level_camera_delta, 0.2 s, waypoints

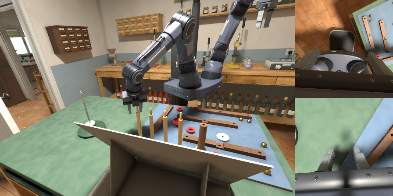R -87 340 604, -9 94 34, 98 1 22, 43. L 593 -10 784, 0 100 0, -79 0 -61, 110. Base. Camera 459, -3 42 91, 100 7 0

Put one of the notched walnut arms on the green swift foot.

R545499489488528498500 L500500500500500500500 B500500500
